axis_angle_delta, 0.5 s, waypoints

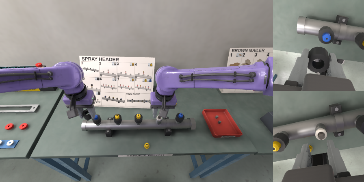R 446 -102 152, 0 1 -100, -1 -100 -1, 33. L 426 205 182, 0 0 -100, 0 -100 0, 36. Base. Head 0 46. Camera 131 0 624, 70 0 -72, 0 -100 0

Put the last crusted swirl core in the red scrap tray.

right position: 1.2 -0.9 -1.0; rotation: -0.98 0.04 -0.17 0.3
left position: 0.0 0.0 0.0; gripper: 0.0
base: 0.0 0.0 0.0
